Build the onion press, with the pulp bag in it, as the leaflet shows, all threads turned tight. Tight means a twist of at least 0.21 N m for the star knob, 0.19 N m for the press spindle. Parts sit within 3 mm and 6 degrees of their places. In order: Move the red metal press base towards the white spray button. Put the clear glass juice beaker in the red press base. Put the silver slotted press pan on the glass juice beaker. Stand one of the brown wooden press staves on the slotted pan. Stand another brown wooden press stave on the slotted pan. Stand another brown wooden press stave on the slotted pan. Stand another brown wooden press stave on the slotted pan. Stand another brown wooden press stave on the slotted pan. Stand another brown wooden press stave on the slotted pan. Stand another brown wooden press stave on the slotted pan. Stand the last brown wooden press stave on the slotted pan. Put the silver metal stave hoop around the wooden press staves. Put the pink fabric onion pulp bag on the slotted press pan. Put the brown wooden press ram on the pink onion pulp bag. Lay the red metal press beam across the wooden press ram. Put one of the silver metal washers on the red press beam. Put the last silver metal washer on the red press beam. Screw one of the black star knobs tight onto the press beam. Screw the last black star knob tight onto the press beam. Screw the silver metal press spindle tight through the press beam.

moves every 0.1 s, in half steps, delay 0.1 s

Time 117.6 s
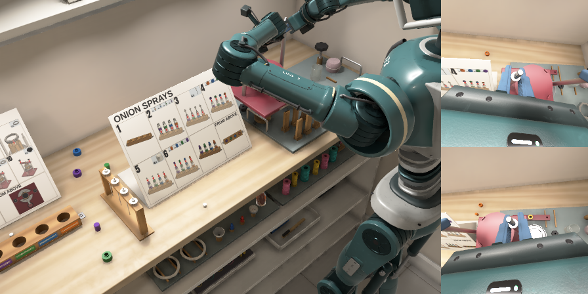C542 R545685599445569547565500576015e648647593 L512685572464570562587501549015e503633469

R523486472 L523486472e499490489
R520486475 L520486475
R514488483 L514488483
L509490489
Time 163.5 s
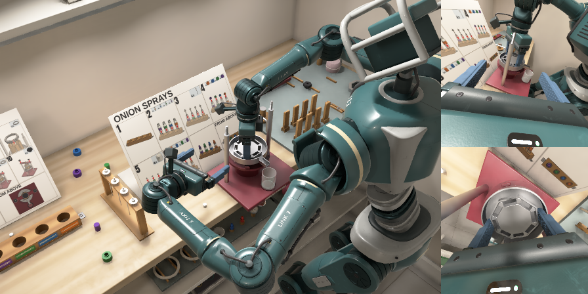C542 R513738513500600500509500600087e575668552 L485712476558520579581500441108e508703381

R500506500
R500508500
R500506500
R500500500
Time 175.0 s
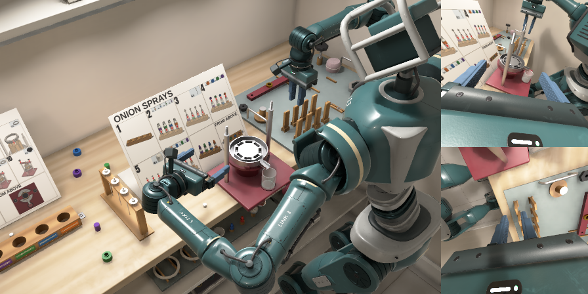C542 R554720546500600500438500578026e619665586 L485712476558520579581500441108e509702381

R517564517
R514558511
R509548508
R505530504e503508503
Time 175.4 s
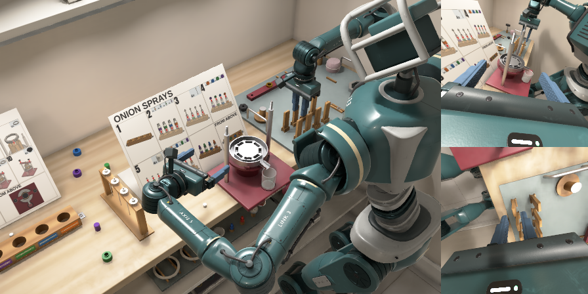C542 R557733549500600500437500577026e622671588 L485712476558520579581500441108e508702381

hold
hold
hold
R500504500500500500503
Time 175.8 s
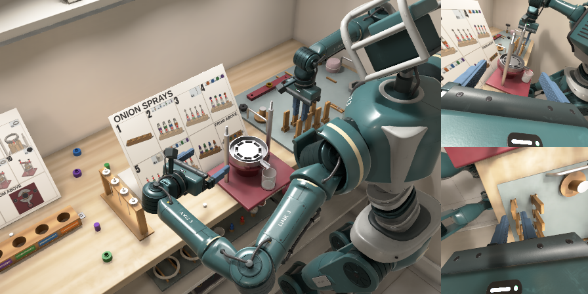C542 R558735549500600500437500577026e622671588 L485712476558520579581500441108e509702381

R500510500500500500497
R500516500
R500518500
R500520500500500500497
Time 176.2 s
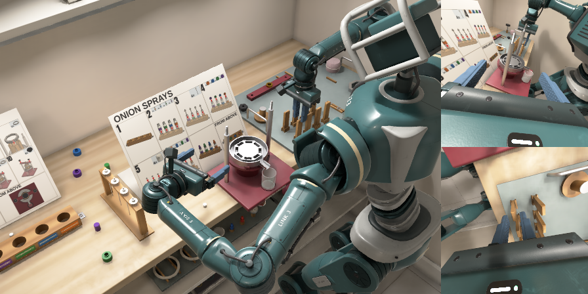C542 R558738549500600500437500577023e621672588 L485712476558520579581500441108e508702381

R500520500500500500496
R498518499
R498514499
hold
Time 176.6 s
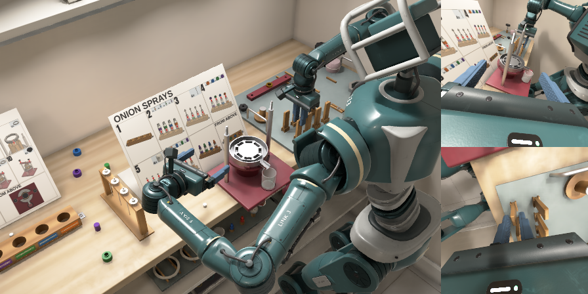C542 R558742549501600500437500577019e621674588 L485712476558520579581500441108e508702381

hold
hold
R500500500500500500494
hold
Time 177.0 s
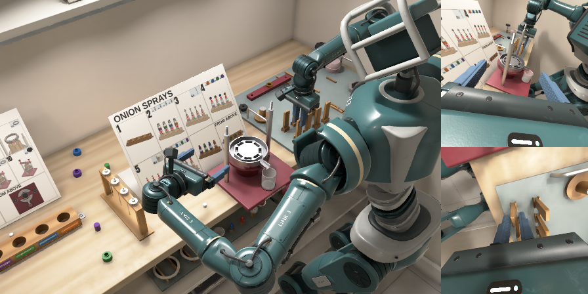C542 R558742549500600500437500577014e621675588 L485712476558520579581500441108e508702381

R500500500500500500495
hold
R500500500500500500497
hold
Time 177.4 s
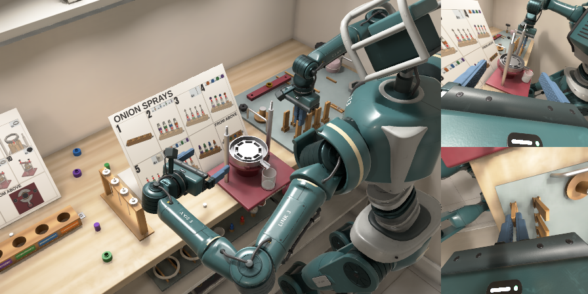C542 R558742549501600500437500577007e621675588 L486712476558520579581500441108e508702381

hold
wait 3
R500480500
R500458500
R500438500502498501500
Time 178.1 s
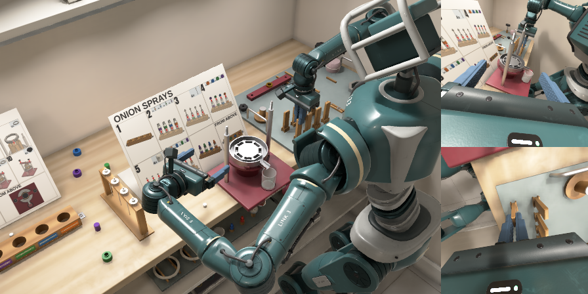C542 R558738549500600500437500577007e621672588 L485712476558520579581500441108e508702381

R498430499502494501500
R495424493502488501500
R492422488503482503500
R489422478503474503500
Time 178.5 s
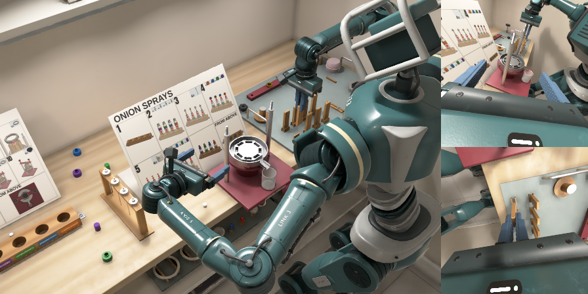C542 R557722548499600502431498572007e621665587 L485712476558520579581500441108e508702381

R487426471502470501500e481458482
R483436463501468498500
R477442455501466498500
R470452448501466498500
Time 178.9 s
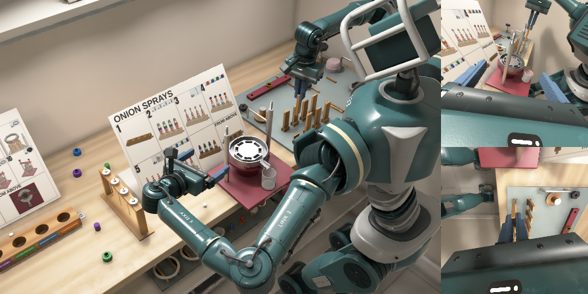C542 R553708540498600502416497554007e616657583 L486712476558520579581500441108e508702381

R464460443501468498500
R456470436500472500500
R450478431500474500500
R445486435500474500500
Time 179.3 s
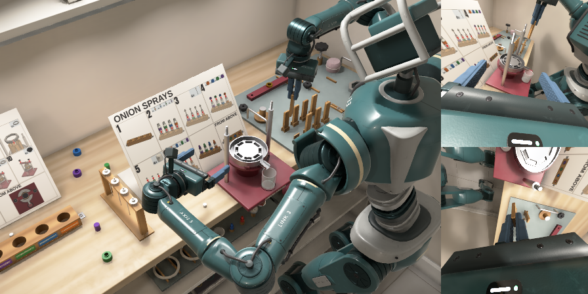C542 R544701527498600503406498534007e602654574 L486712476558520579581500441108e508702381

R440492438500472500500
R436502445500472500500
R434512454500474500500
R441528468500480500500
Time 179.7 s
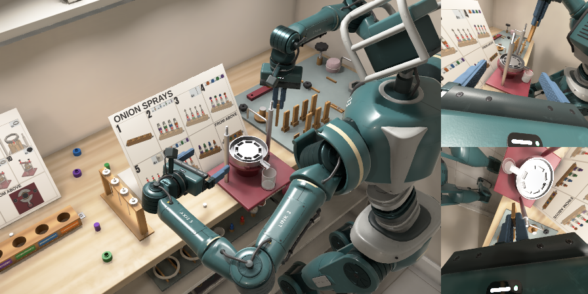C542 R531701515499600503401498515007e589654563 L485712476558520579581500441108e508702381

R452544479500486500500
R468556489
R478560495
R486558499
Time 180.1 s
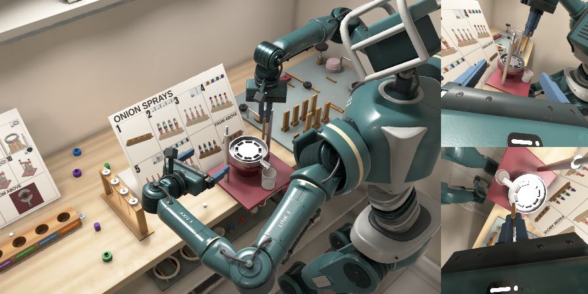C542 R524712512499600503400499509007e582660559 L485712476558520579581500441108e508702381

R492550501
R497530500
R500510500
hold
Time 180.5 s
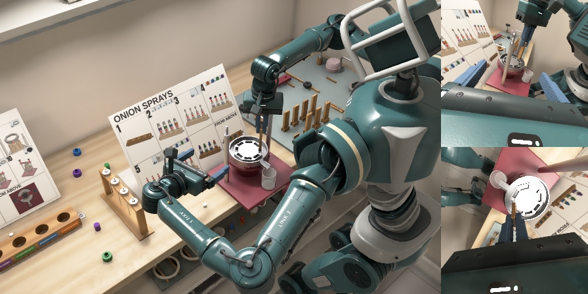C542 R523719512499600502400499509007e581664559 L485712476558520579581500441108e508702381

R500498500500498500500
hold
R500500500
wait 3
R500502500
hold
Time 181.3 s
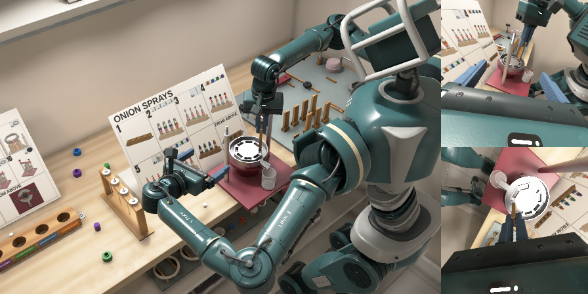C542 R523719512499600502400499508007e581664559 L485712476558520579581500441108e508702381

hold
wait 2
R498502499
R500504497
R500504497
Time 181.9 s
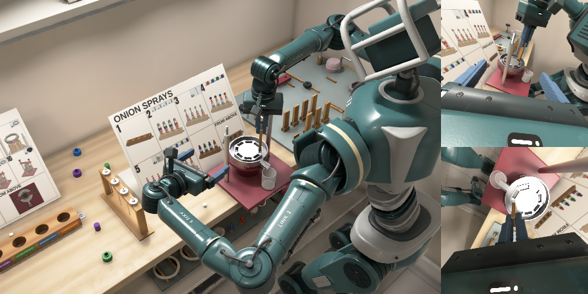C542 R522719512499600502400499508007e581664559 L485712476558520579581500441108e508702381

R500504497
R498506496
R500506497
R501506498
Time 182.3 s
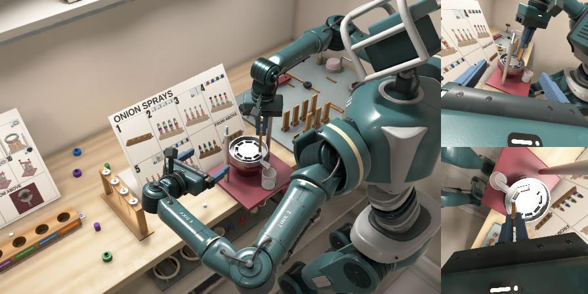C542 R522720511499600502400499508007e581664558 L485712476558520579581500441108e508702381

R500506500
R500506500
R500506500
hold
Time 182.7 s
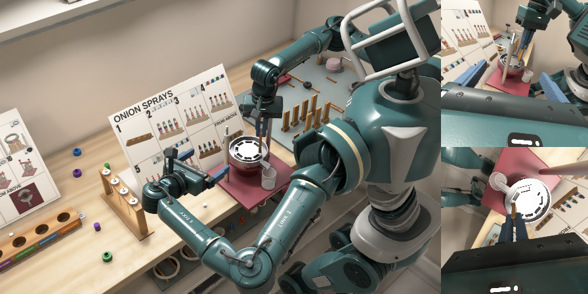C542 R522721511499600503400499508007e581665559 L486712476558520579581500441108e508702381

hold
hold
R500502500
hold
R500504500
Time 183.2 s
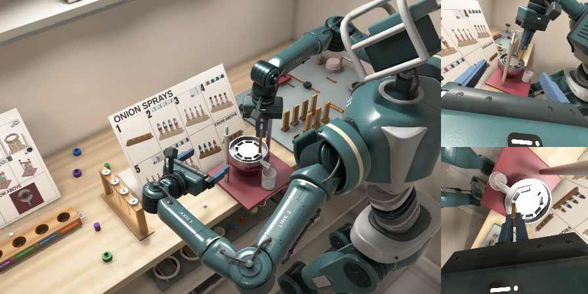C542 R522722511499600503400499508007e581665559 L486712476558520579581500441108e508702381

R498506499
R498506499
R498506499
R500506500
